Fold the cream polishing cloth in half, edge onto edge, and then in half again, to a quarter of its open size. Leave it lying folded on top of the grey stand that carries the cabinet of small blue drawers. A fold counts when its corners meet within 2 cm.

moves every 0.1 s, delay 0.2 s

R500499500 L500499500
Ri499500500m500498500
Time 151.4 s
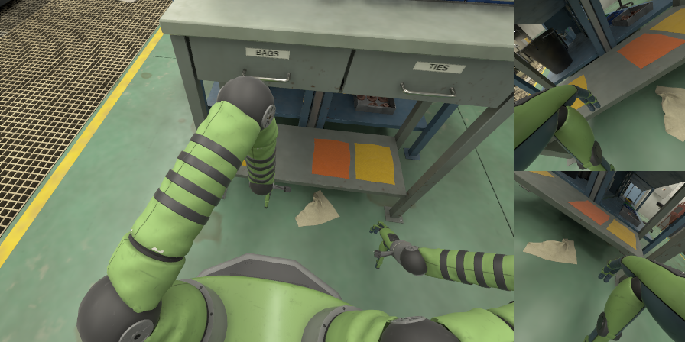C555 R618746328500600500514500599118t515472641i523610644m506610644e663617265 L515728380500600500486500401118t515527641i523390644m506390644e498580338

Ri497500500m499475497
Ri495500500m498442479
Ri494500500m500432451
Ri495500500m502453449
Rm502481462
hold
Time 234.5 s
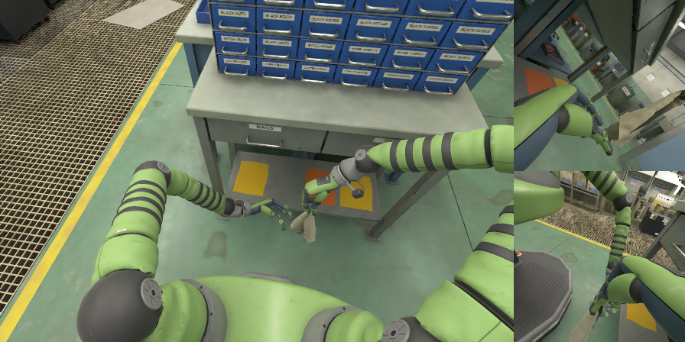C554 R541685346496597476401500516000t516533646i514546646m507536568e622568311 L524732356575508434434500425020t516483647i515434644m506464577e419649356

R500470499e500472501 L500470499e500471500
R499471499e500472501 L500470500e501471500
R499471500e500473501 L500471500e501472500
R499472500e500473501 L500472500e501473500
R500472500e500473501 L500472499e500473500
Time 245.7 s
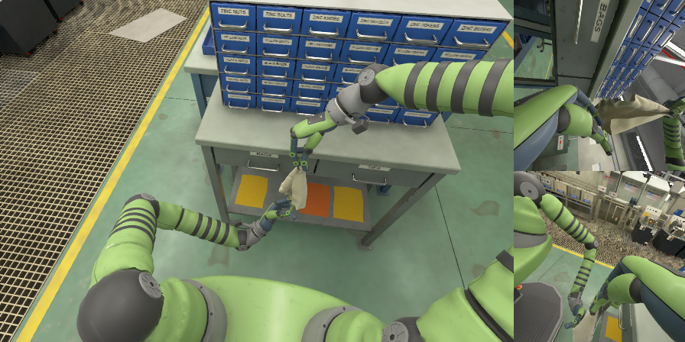C555 R526637354496597477402500519000t516533646i514546646m507536568e609548297 L527693349565429471459500409020t516483647i515434644m506464577e408679342

hold
hold
hold
hold
hold
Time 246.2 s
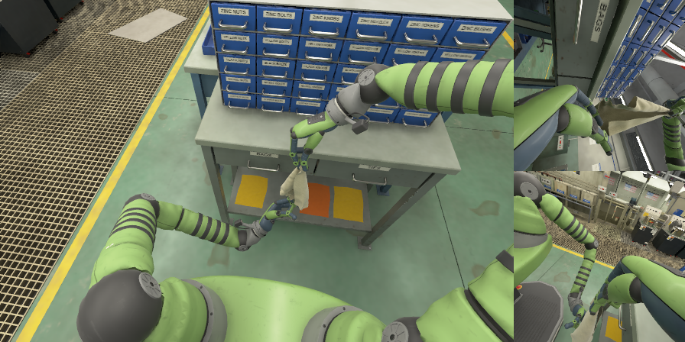C555 R526637354496597477402500519000t516533646i514546646m507536568e609548297 L527693348565429471459500409020t516483647i515434644m506464577e408679342

L502495499e498501498
L503491499
L504486499
L503485499
L502484499
L501485499
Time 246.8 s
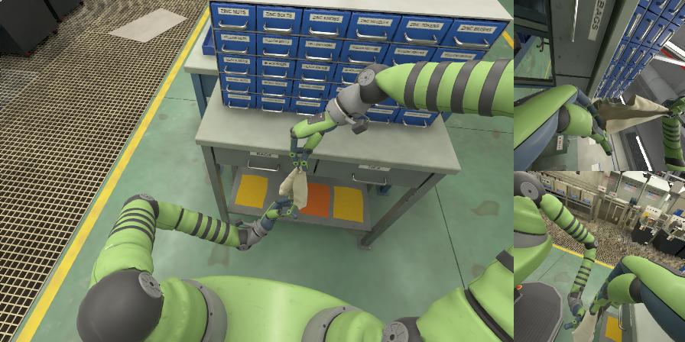C555 R526637354496597477402500519000t516533646i514546646m507536568e609548297 L528690348565429471459500409020t516483647i515434644m506464577e407678342

L500488499
L500493500
hold
hold
hold
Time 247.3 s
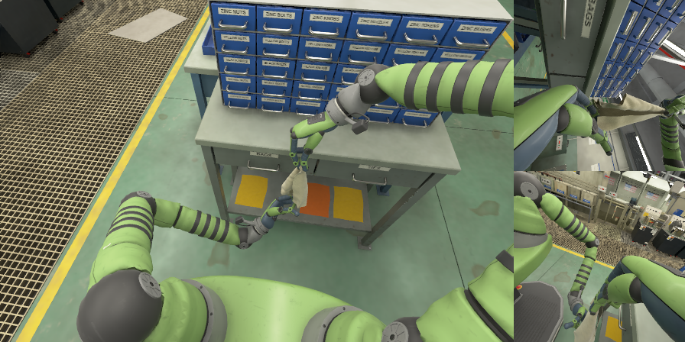C555 R526637354496597477402500519000t516533646i514546646m507536568e609548297 L528686348565429471459500409020t516483647i515434644m506464577e406676343

hold
hold
hold
hold
hold
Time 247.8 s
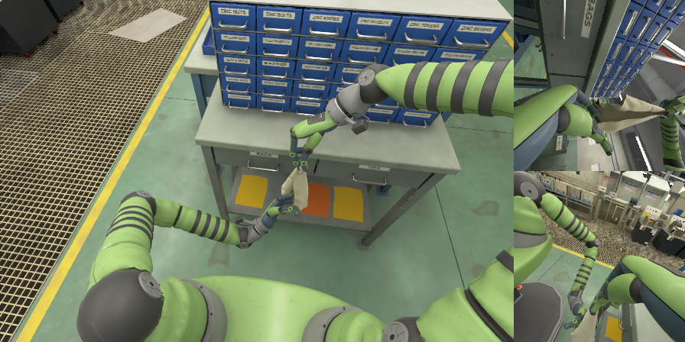C555 R526637354496597477402500519000t516533646i514546646m507536568e609548297 L528686349565429471459500409020t516483647i515434644m506464577e406676343

hold
hold
hold
hold
hold
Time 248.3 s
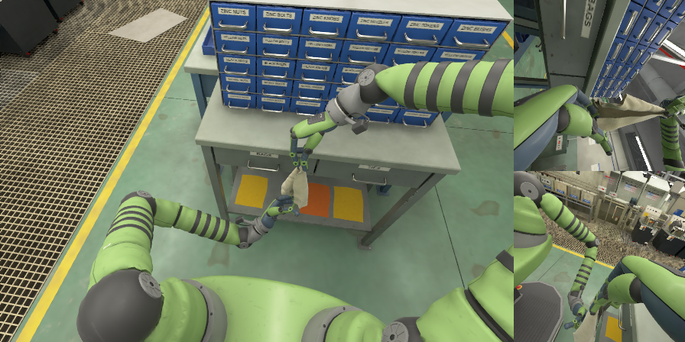C555 R526637354496597477402500519000t516533646i514546646m507536568e609548297 L528686349565429471459500409020t516483647i515434644m506464577e406676343

hold
hold
L496499501
L493499503
L490499504
L490499504
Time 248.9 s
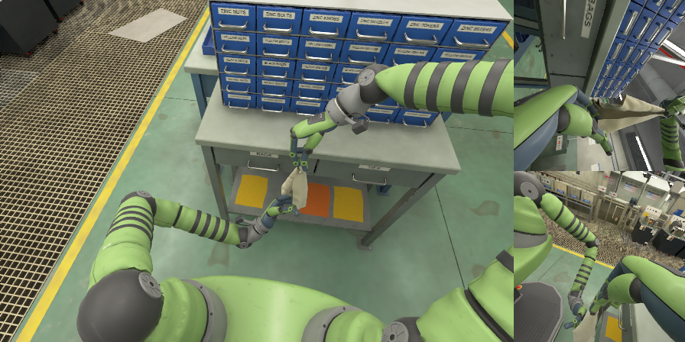C555 R526637354496597477402500519000t516533646i514546646m507536568e609548297 L527686349565429471459500409020t516483647i515434644m506464577e405676343

L492499503
hold
hold
hold
hold
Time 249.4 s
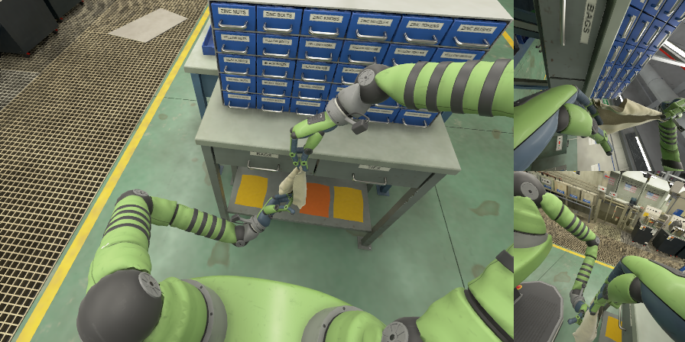C555 R526637354496597477402500519000t516533646i514546646m507536568e609548297 L525686350565429471459500409020t516483647i515434644m506464577e403675344

hold
hold
hold
hold
hold
hold
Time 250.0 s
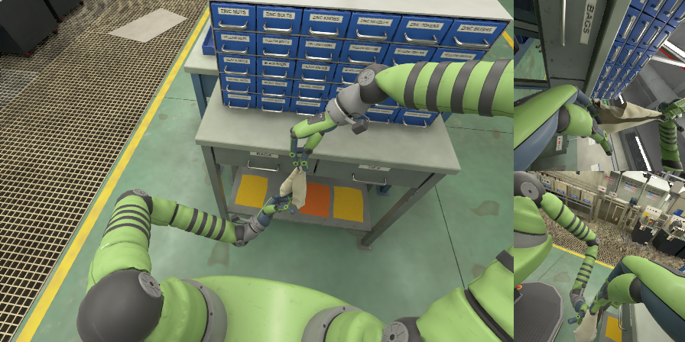C555 R526637354496597477402500519000t516533646i514546646m507536568e609548297 L525686350565429471459500409020t516483647i515434644m506464577e403675344

hold
hold
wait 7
Lt499495500i500505500m500503504
L500500500i500506500
Lt499495500i500506500
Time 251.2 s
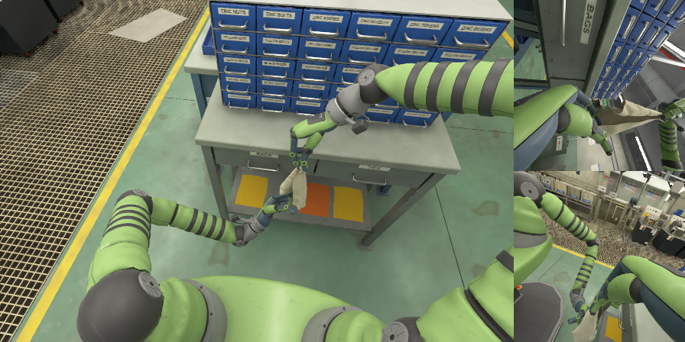C555 R526637354496597477402500519000t516533646i514546646m507536568e609548297 L525686350565429471459500409019t516483647i515434644m506464577e403675344

Lt499495500i500506500
Lt499495500i500506500
Lt499495500i500506500
Lt499495500i500506500
Li500506499
